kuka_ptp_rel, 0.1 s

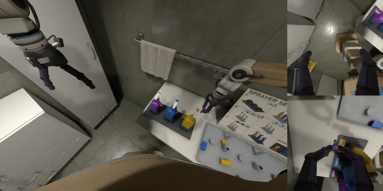R joints 90 52 -114 89 -66 0 -28, 387 -404 141, 0 0 -100, -91 42 0, 11, tips 0 -14 146, 0 14 146. L joints 145 31 -123 113 -71 41 -105, 343 258 426, 0 0 -100, 0 -100 0, 126, tips 0 75 146, 0 -74 147. Torso joints 625. Base. Camera 92 -1 687, 61 -2 -79, -3 -100 0

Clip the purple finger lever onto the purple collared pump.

R: PTP_REL {A1 -0.03, A2 0.07, A3 -0.01, A4 0.04, A5 0.04, A6 -0.03, A7 -0.03}
R: GRIP(0.0)
SET_base({forward 0.4, left 0.5, turn_left 0.53})
